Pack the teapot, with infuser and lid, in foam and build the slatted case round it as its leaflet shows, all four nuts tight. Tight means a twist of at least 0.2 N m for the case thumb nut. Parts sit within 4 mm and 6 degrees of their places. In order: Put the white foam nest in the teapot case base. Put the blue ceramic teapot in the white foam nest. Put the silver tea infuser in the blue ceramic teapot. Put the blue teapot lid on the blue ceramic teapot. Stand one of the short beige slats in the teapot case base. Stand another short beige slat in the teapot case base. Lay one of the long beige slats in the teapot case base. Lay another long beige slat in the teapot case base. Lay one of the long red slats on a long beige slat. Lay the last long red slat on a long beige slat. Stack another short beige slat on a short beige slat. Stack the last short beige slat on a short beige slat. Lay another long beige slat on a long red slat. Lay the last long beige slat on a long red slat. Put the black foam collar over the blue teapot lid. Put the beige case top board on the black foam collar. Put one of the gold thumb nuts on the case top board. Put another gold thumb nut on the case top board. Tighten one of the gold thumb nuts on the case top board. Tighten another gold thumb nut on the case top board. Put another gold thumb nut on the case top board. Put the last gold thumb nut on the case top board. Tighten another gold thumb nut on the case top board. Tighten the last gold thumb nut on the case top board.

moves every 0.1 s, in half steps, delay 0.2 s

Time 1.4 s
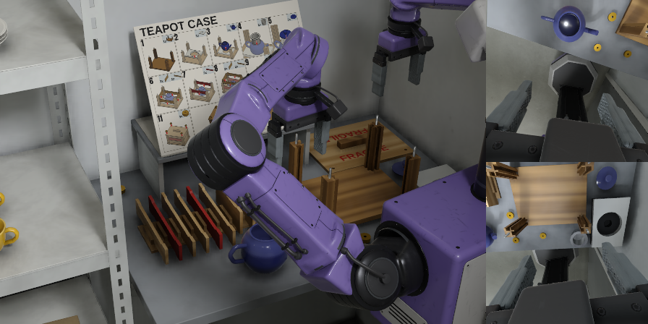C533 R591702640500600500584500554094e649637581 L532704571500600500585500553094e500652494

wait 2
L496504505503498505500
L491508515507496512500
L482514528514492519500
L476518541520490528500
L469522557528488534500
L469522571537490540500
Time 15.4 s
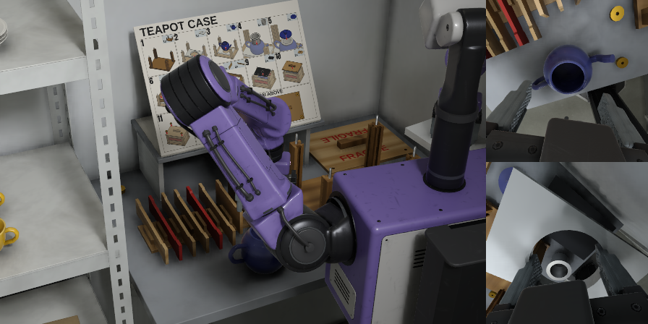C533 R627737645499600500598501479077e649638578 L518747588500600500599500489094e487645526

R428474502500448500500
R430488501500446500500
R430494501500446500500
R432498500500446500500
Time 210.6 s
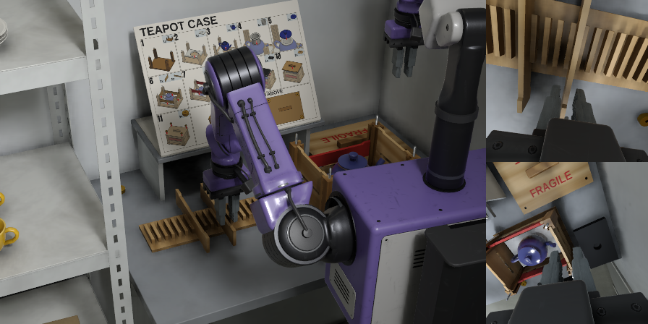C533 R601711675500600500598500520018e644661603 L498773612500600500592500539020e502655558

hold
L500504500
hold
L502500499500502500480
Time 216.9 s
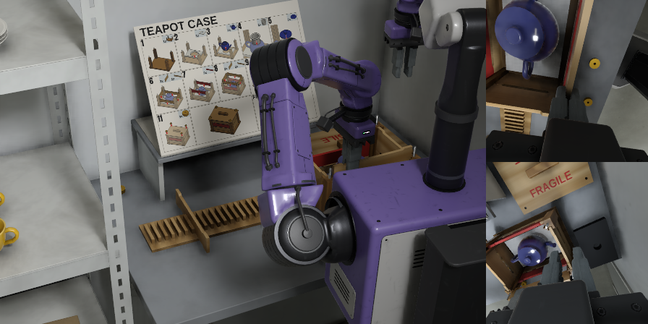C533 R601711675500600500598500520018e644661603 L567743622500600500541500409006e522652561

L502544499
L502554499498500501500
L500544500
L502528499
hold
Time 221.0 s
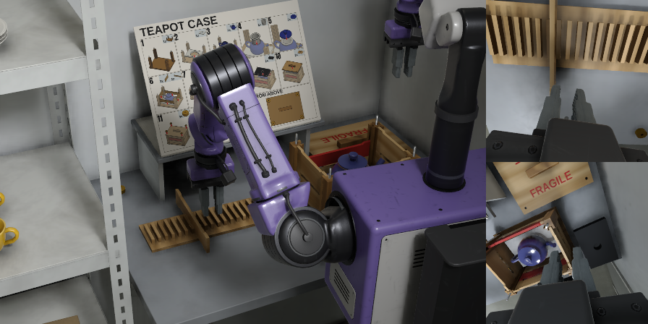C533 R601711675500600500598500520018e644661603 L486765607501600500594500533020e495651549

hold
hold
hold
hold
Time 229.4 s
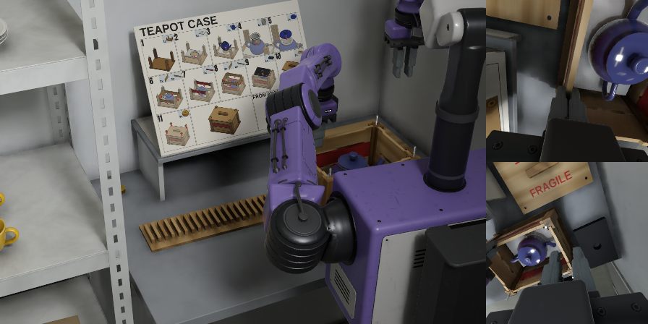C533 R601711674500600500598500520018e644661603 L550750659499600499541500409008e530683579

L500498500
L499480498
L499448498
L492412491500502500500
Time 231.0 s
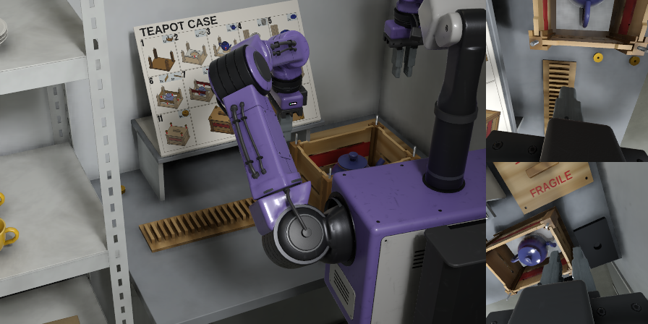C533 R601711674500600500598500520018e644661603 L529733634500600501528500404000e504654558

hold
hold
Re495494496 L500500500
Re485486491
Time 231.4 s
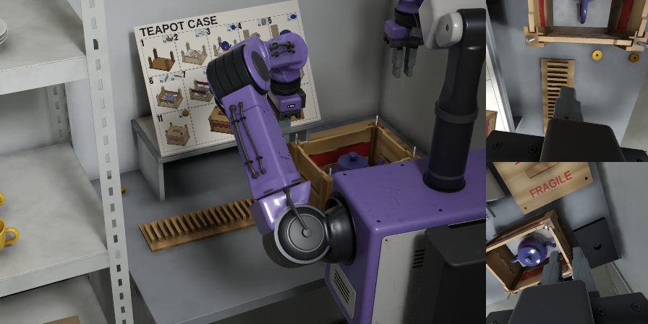C533 R601711675500600500598500520018e644661603 L529733634500600500527500404000e504654557

Re473480484
Re467476481
Re461478479
Re461480479
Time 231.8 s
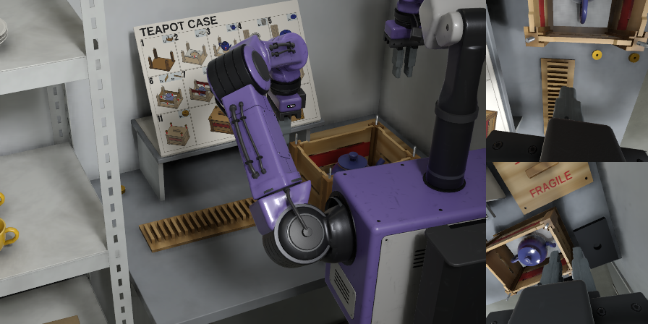C533 R601711675500600500598500520018e641659601 L529733634500600500527500404000e504654558

hold
hold
L500500500
hold
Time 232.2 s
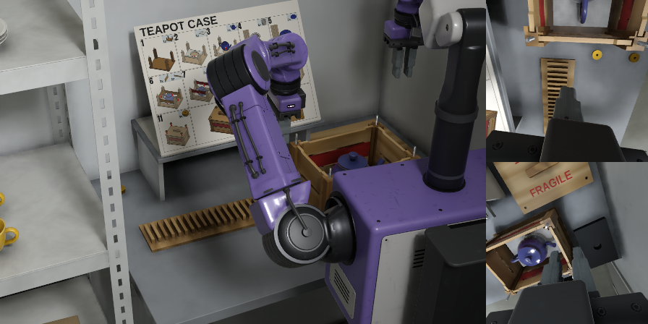C533 R601711675500600500598500520018e636656599 L529733634500600500527500404000e504654558

hold
R517522478500496500540
R532544454500492500500
R552568428500486500500
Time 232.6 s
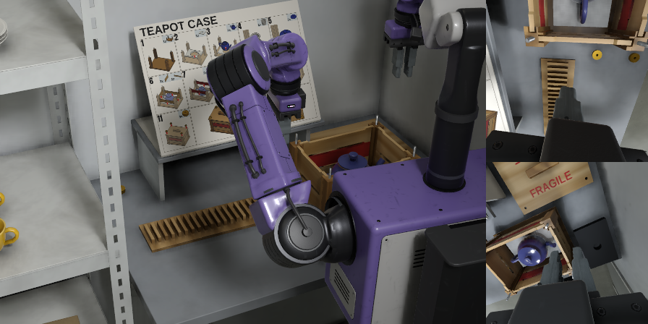C533 R601711675500600500598500520019e636656598 L529733634500600500527500404000e504654558

R560582411500482500500
R566588402500480500500
R567594399498480501500
R564602403498482501500
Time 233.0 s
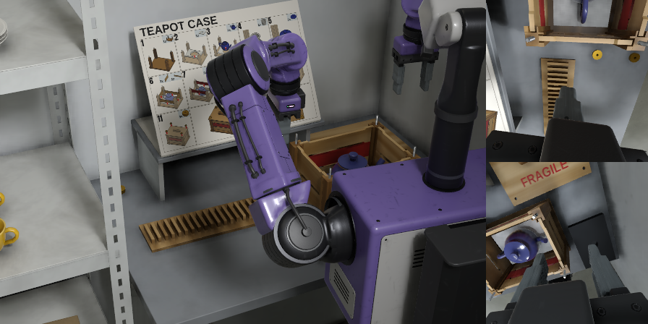C533 R609721664500600501596500527058e647647591 L529733634500600500527500404000e504654558

R560612411498482501500
R549624427497486499500
R538634443499488498500e520518521
R527642457499492498500
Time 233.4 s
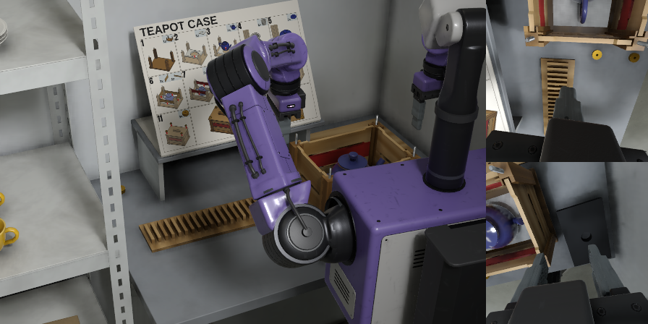C533 R619737650499600500593500536058e656644586 L529733634500600500527500404000e504654558

R522642467500494500500
R518628477
R517604482500496500500
R511566488
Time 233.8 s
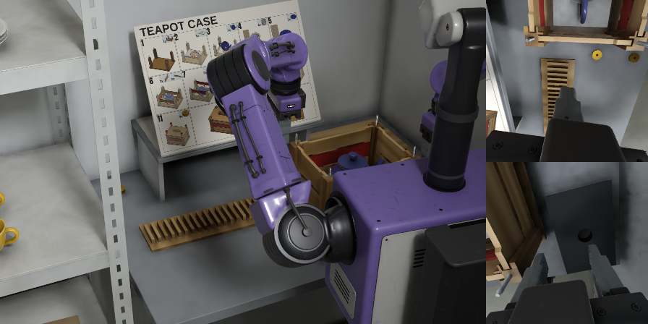C533 R623756644500600500592500540058e656647590 L529733634500600500527500404000e504654558

hold
hold
hold
hold
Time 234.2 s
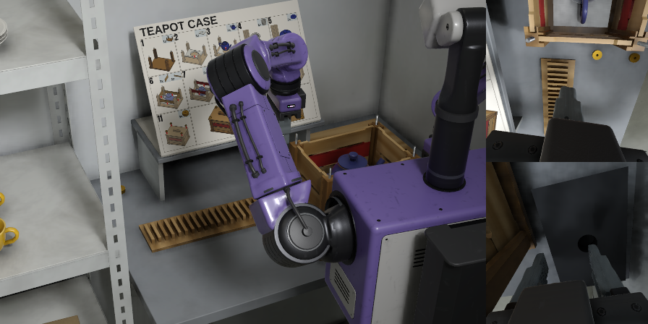C533 R625770642500600500591500542058e654652595 L529733634500600500527500404000e504654558

hold
R498524501500498500500
R498544501
R498554501
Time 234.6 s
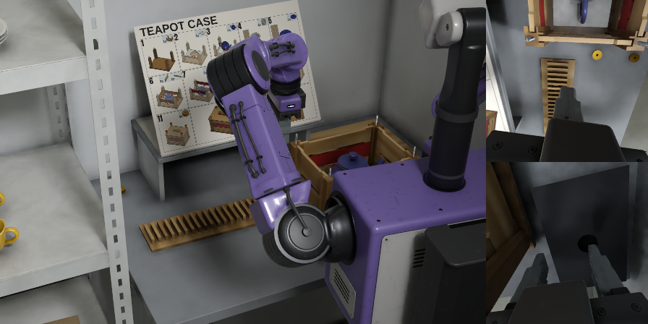C533 R625770642500600500591500542058e654652596 L529733634500600500527500404000e504654558

R499546503501498502500
R499530503
R500518500
hold
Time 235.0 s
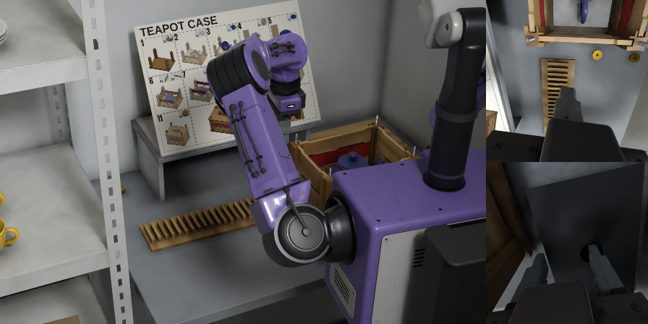C533 R625778642500600500590500543058e652656600 L529734634500600500527500404000e504654558

R499504498500500500500
hold
R500500500500500500487
hold
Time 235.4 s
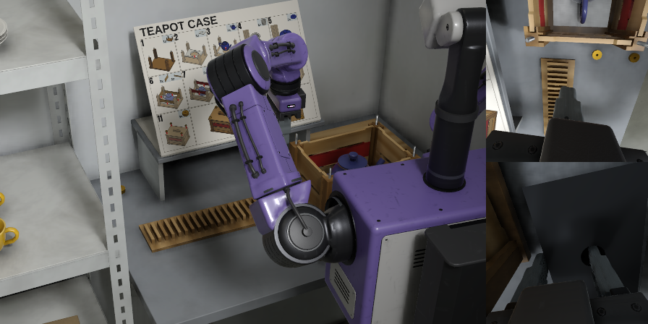C533 R625779642500600500590500543058e652657600 L529733634500600500527500404000e504654558

hold
hold
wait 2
R498468501
R498434501
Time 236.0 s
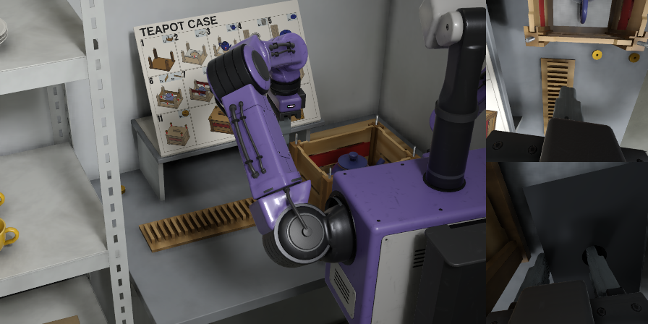C533 R625779642499600500590500543053e652657600 L529733634500600500527500404000e504654558

R497396502500498500500e533452451
R496374498e540446440
R495360496499494498500
R491352494497490499500
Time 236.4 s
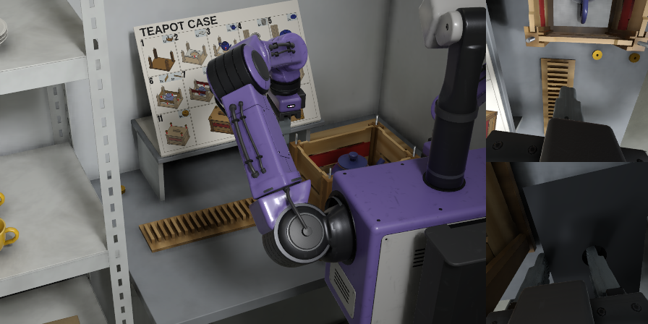C533 R624767642499600501590500544053e656651594 L529734634500600500527500404000e504654558

R482352494497482499500
R471356495497476499500
R461372494500468500500
R454392491500460500500
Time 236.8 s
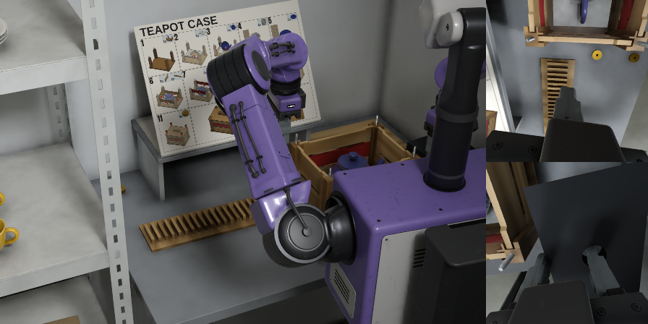C533 R622744642499600500587500550053e661643583 L529733634500600500527500404000e504654558

R449420490500454500500
R446444489499450498500e501502502
R444464490499448498500
R443478491500448500500
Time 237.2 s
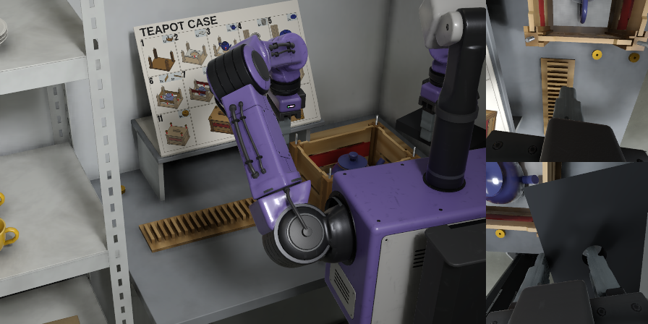C533 R615730640500600500573500568052e661641579 L529733634500600500527500404000e504654558

R443490491498448501500
R443496488498450501500
R443500488500450500500
R443500488501450502500
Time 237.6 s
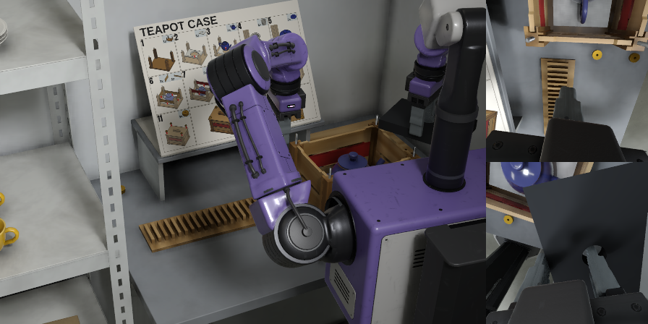C533 R606727639500600499552500586052e660642582 L529733634500600500527500404000e504654558

R444500490501448502500
R443500491501448502500
R444500493500450500500
R445500494500450500500
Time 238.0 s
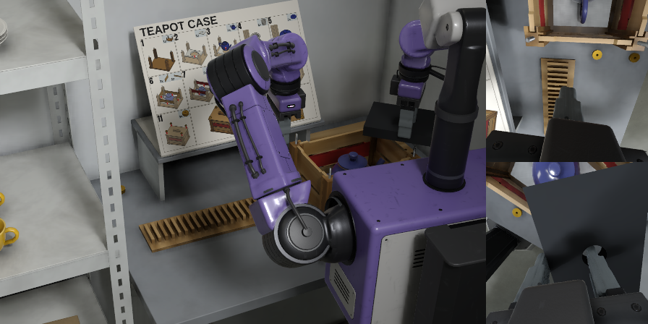C533 R598727638500600500530500595052e657644585 L529733634500600500527500404000e504654558

R447500498500450500500
R446502501500450500500
R446506503500448500500
R445514506500450500500
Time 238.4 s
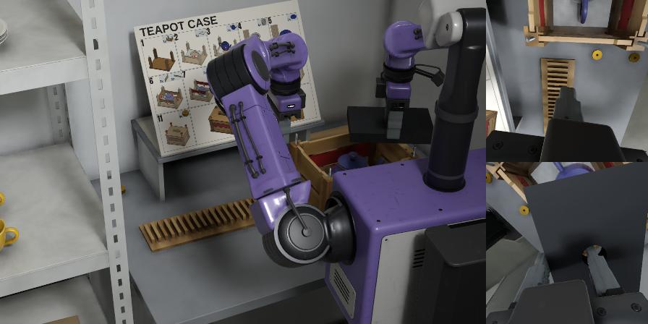C533 R588727637501600500499500600052e652646590 L529733634500600500527500404000e504654558

R447528510501450502500e471536540
R449542513501452502500
R458554512501458502500
R469558510501468502500
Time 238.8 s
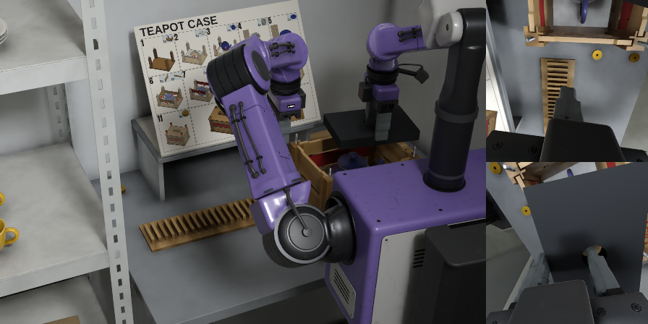C533 R580731639501600500473501596052e647651595 L529733634500600500527500404000e504654558

R480546506
R489528502
hold
R500504500500498500500
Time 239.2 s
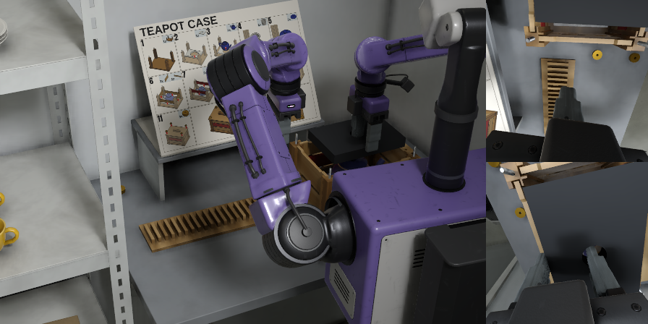C533 R576738640500600500459500591052e644656599 L529734634500600500527500404000e504654558

hold
hold
hold
R501518497500502500500
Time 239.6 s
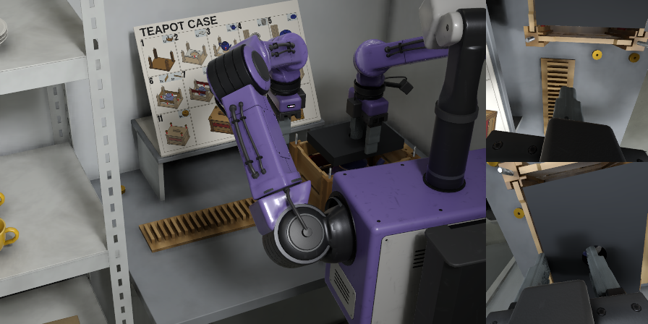C533 R576739640500600500459500591052e644656599 L529733634500600500527500404000e504654558

R500536496
R501554494
R501556497
R501548497
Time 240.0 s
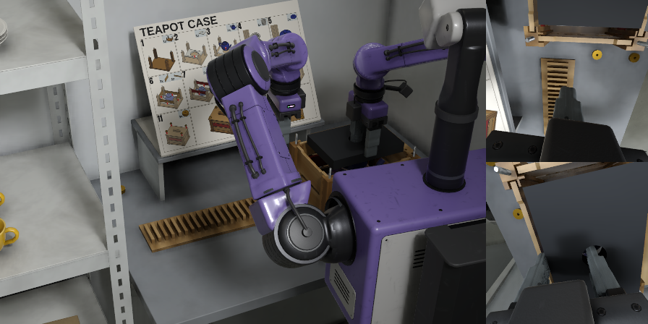C533 R576743640500600500459500591052e643657600 L529733634500600500527500404000e504654558

R499536498
hold
hold
hold
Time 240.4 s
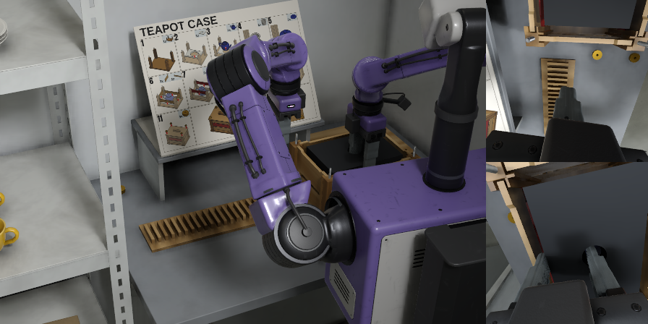C533 R575749640500600500460500591052e642659602 L529733634500600500527500404000e504654558

hold
R501504497497500499514
R502504499497500499505
R500506500
hold
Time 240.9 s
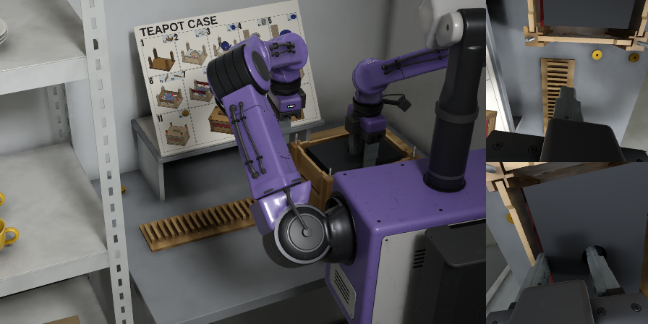C533 R575749639500600501460499591065e642659602 L529733634500600500527500404000e504654558

R499500503 L501500497
R500474504 L507500474
R502444511 L515500446
R510410527e520482487 L528500412
